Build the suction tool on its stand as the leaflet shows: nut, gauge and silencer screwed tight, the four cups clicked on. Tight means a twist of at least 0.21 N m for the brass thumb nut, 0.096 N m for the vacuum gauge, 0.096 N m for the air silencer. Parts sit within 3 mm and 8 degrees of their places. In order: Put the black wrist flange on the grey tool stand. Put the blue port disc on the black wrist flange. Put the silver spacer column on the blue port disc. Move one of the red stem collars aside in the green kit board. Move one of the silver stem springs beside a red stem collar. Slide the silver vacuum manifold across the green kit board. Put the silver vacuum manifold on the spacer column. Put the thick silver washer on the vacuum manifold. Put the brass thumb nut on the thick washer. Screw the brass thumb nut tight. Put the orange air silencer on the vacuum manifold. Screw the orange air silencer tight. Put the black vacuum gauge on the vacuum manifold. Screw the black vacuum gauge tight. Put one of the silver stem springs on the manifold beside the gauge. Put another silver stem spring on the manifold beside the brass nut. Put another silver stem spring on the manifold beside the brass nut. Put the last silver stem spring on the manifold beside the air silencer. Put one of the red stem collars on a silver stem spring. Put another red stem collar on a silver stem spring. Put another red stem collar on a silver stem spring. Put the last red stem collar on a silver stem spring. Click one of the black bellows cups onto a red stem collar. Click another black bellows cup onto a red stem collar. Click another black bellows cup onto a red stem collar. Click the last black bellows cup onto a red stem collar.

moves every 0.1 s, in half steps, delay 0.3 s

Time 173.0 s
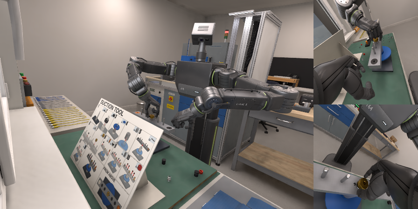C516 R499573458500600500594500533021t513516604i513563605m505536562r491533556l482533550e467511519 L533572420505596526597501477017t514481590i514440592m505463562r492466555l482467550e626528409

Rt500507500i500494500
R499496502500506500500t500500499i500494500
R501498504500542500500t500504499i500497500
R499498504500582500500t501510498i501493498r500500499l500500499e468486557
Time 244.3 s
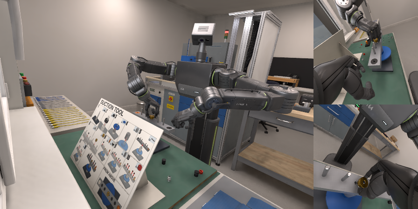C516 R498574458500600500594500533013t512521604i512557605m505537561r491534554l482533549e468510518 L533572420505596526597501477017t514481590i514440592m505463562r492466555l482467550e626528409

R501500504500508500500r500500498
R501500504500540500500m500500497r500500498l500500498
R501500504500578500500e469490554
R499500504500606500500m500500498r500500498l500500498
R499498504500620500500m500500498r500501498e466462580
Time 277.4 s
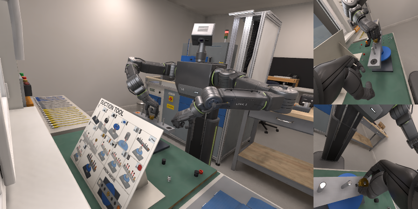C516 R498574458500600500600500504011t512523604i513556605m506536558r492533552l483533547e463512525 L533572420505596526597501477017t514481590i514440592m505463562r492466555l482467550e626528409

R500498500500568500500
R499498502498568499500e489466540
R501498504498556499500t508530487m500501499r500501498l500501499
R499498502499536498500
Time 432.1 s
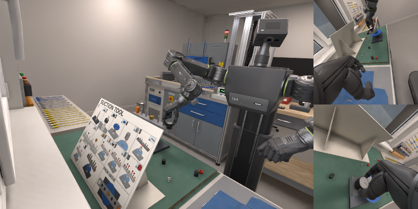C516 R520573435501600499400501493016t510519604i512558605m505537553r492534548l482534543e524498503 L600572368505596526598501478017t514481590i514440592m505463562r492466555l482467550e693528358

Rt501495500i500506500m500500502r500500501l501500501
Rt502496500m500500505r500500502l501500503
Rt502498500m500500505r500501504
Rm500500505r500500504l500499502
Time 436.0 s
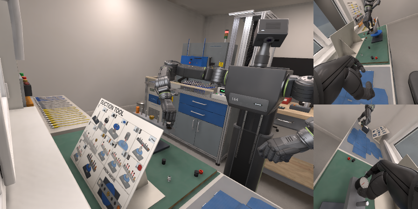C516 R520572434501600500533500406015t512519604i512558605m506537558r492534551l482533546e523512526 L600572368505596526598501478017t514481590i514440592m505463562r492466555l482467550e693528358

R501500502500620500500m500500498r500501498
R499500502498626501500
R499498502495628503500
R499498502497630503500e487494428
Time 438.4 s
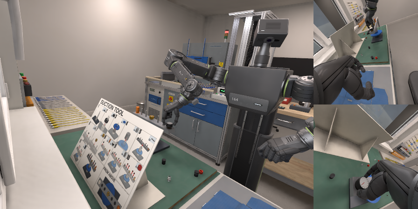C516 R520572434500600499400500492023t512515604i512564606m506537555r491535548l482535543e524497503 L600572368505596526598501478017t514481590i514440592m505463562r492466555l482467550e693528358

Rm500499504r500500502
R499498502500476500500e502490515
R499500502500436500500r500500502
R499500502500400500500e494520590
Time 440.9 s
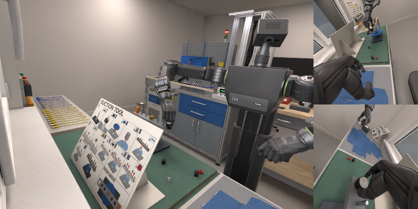C516 R520573434501600501533500406018t513518605i512560606m506536562r492534555l482533550e523511526 L600572368505596526598501478017t514481590i514440592m505463562r492466555l482467550e693528358

Rt501516496i502484495
Ri502484496m500500497r500500497l501500498
Rm500500497l501501498
R501498502500528500500r500500498
R501498504499566502500t501514497m500500497r500500498l500500498
R503500505500598500500e508484525
R503500505500614500500m500500497r500500498l500500498
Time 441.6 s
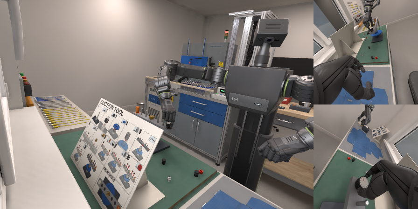C516 R520573434501600501532500405015t513519604i512558605m506537558r492534552l483533547e523511526 L600572368505596526598501478017t514481590i514440592m505463562r492466555l482467550e693528358

R503498503498622499500
R501498502498628501500t502512497i503483495m500500498r500501498l500501498
R502498501497630503500
R502498501497632503500e486490415
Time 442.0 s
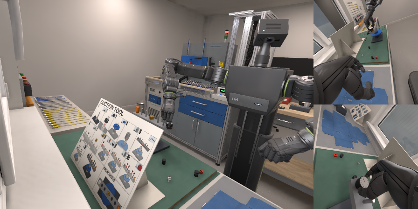C516 R520573434501600502481502402015t512520604i512559606m506537555r492534550l482533545e524509529 L600572368505596526598501478017t514481590i514440592m505463562r492466555l482467550e693528358

R502498501499630502500m500501499r500501499l500501499e492460388
R502500499499630502500e504424364
R502498501501608504500e514420373
R502496501501570504500
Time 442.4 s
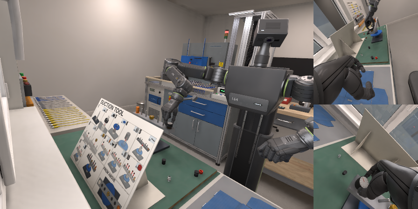C516 R520573434502600500421501439015t512520604i513558605m506537553r492535548l482534543e523509523 L600572368505596526597501478017t514481590i514440592m505463562r492466555l482467550e693528358

Rt504514497r500501499
R501498502502512501500
hold
hold
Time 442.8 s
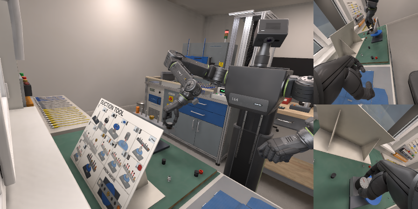C516 R520573434500600499401500490016t511520604i513558605m506538553r492535548l482535543e524498505 L600572368505596526597501478017t514481590i514440592m505463562r492466555l482467550e693528358

Rt503511498i501488497
Rt501504499i501496499
Rt500499500i500501500
Rt500499500
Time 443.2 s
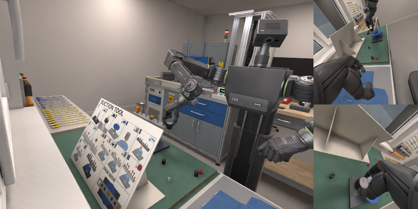C516 R520573434500600499400500493016t512519604i513558605m506538553r492536547l482535543e524498503 L600572368505596526597501478017t514481590i514440592m505463562r492466555l482467550e693528358

Rt500498500i500501500
Rt500498500i500502500
Rt500495500i500505500m500500501r500499501l500500501
Rt500497500m500499505l501498502
Rt501498500m500498506r500498505l500499504
Rm500499506r500499504l500499503
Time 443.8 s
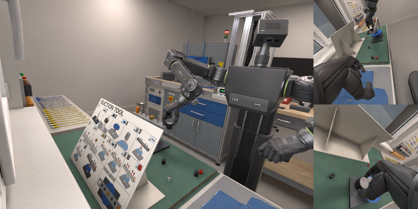C516 R520573434500600499400500493020t511517604i513561605m506538553r492536547l482535543e524497502 L600572368505596526598501478017t514481590i514440592m505463562r492466555l482467550e693528358

Rm500500505
Rr500500502l501499504
R501498502500494500500e502492499
R501498502500460500500m500500501r500500502e500488529
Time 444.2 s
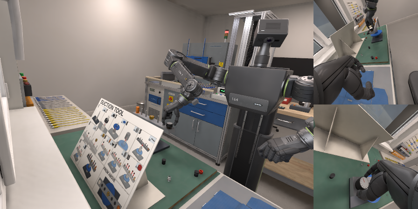C516 R520573434500600499400500493024t512514604i512565605m506536558r492534551l482533546e524497502 L600572368505596526598501478017t514481590i514440592m505463562r492466555l482467550e693528358

R501498502500420500500r500500502
R501500502498390499500e491538608
R501500504498376499500r500500502e494562621
R498498506498372499500e500566614
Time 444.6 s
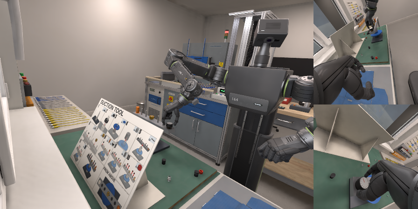C516 R520573434501600500401501487024t512514604i512565605m506536562r492534553l482532550e524496503 L600572368505596526598501478017t514481590i514440592m505463562r492466555l482467550e693528358

R496498505498370501500
R499498504498372501500
R499496502496376501500
R498494499494382498500e500530516
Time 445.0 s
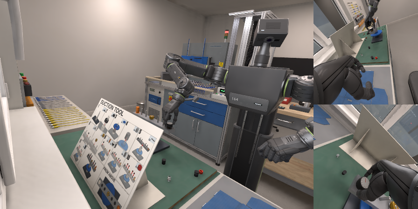C516 R520573434502600501428502430024t512514604i512565605m506536562r492534555l482532550e523503520 L600572368505596526598501478017t514481590i514440592m505463562r492466555l482467550e693528358

R496494499494384498500
R498496499494406498500
R500496500494440498500
hold
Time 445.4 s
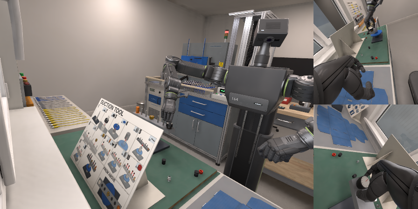C516 R520573434500600503491503400024t512514604i512565605m506536562r492534556l482532550e524506528 L600572368505596526598501478017t514481590i514440592m505463562r492466555l482467550e693528358

hold
hold
hold
Rt500503500i500496500
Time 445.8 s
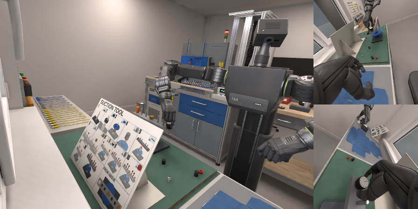C516 R520573434500600500532500405024t512514604i512565605m506536562r492534556l482532550e523512527 L600572368505596526597501478017t514481590i514440592m505463562r492466555l482467550e693528358

R502500501t500505500i500495500
Ri500495500
Rt500504500i500495500
R502498501t500503500i500499500
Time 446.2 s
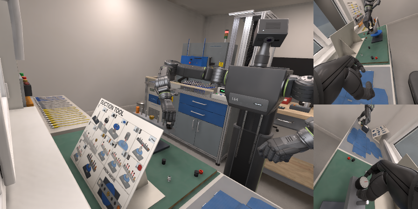C516 R520573434501600500532500405022t512515604i512563605m506536562r492534556l483532550e523512527 L600572368505596526598501478017t514481590i514440592m505463562r492466555l482467550e693528358

Rt500501500
Rt501504499i501493498r500500499
Rt501510498i501487497m500500498r500500497l500500498
Rt501515497i502484496m500500497
Rl501500498
R501498502500508500500t501515496m500500497r500500498l501500498
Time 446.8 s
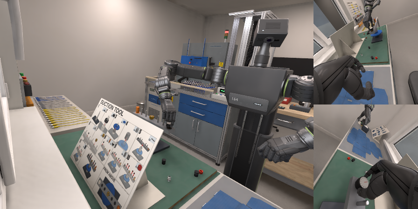C516 R520573434501600500532500405017t512519604i513560605m506536562r492534555l483532550e523512526 L600572368505596526598501478017t514481590i514440592m505463562r492466555l482467550e693528358

R501500502500542500500m500500497r500500498
R501500502502578501500i502485496r500500498l500500498
R501500502502606501500m500500497r499500498l500500498e506480516
R501500502500618500500
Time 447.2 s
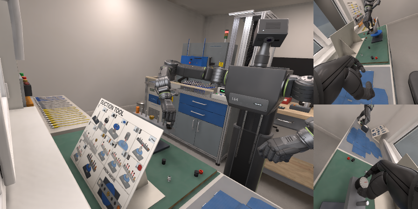C516 R520573434501600500530500405015t512520604i513559605m506536558r492534552l483532547e523512526 L600572368505596526597501478017t514481590i514440592m505463562r492466555l482467550e693528358

R502500501498624501500t502513497m500500498r500500498l500501498
R500498500498628501500
R500498500497630503500m500501498r500501498e486496430
R502498501498632501500e489476406
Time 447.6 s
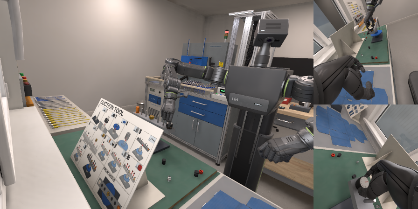C516 R520573434501600502474502403015t512521604i513559605m506536555r492534550l483533545e524509529 L600572368505596526598501478017t514481590i514440592m505463562r492466555l482467550e693528358

R502498501499632502500e496446379
R502500501499626502500e511422364
R502498501501594504500e514432390
R501498502503554505500
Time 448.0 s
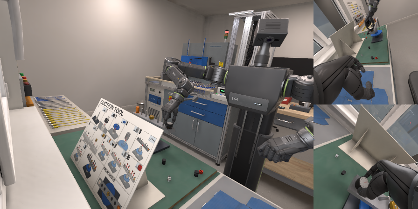C516 R520573434502600499416502445015t512520604i513559605m506537553r492535548l482533544e522508521 L600572368505596526597501478017t514481590i514440592m505463562r492466555l482467550e693528358

hold
hold
hold
hold
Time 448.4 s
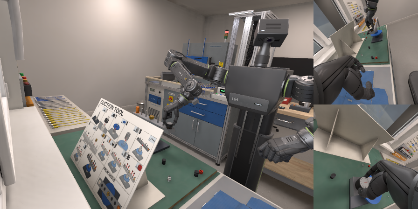C516 R520573434500600498400500492015t511520604i513559605m506537553r492535548l482533544e524498504 L600572368505596526597501478017t514481590i514440592m505463562r492466555l482467550e693528358

Rt502508498i501492498
Rt500501500i500499500
Rt500499500i500501500
Rt500498500i500501500
Rt500498500i500502500
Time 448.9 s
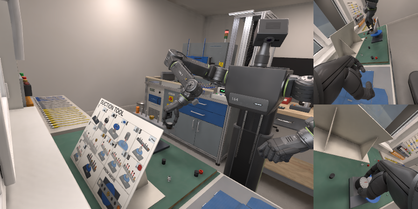C516 R520573434500600499400500493017t512519604i512560605m506537553r492535548l482533544e524497502 L600572368505596526598501478017t514481590i514440592m505463562r492466555l482467550e693528358

Rt500497500i500502500
Rt500496500i500504500
Ri500503500m500499503r500500502l500500501
Rt501498500m500499506r500499503l500499503
Rm500499506
Rm500500505r500499505l500500504
Rm500500504r500500504
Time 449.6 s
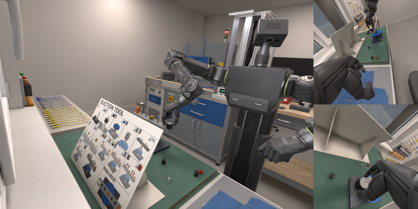C516 R520573434500600500400500493024t512514604i512564605m506537554r492535549l482533544e524497502 L600572368505596526598501478017t514481590i514440592m505463562r492466555l482467550e693528358

R500498500500482500500e502490509
R500500500500444500500l500500501e501488542
R501500502500406500500r500500501l500500501e496508582
R503500503499382498500e492546620
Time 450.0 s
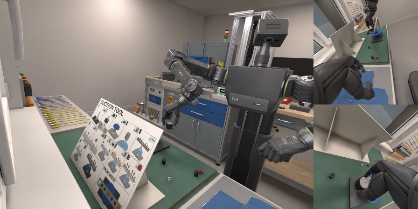C516 R520573434500600500400500492024t512514604i512565605m506536561r492533554l482533549e524497502 L600572368505596526598501478017t514481590i514440592m505463562r492466555l482467550e693528358

R503498505498374499500e495560623
R500498506498370499500e502562606
R498498506498372501500
R499498504496374499500
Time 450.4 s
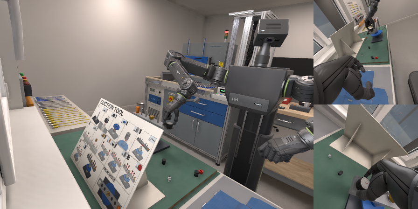C516 R520573434502600501416502446024t512514604i512565605m506536562r492534555l482533550e524498512 L600572368505596526597501478017t514481590i514440592m505463562r492466555l482467550e693528358

R498496499496380499500e502524523
R497494497494382498500e496546507
R499494498494388498500
R500496500494418498500
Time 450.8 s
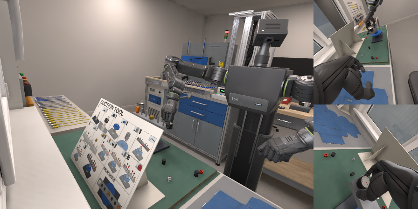C516 R520573434501600503473503404024t512514604i512565605m506536562r492534555l482533550e524505527 L600572368505596526598501478017t514481590i514440592m505463562r492466555l482467550e693528358

R502496501494454498500
hold
hold
hold
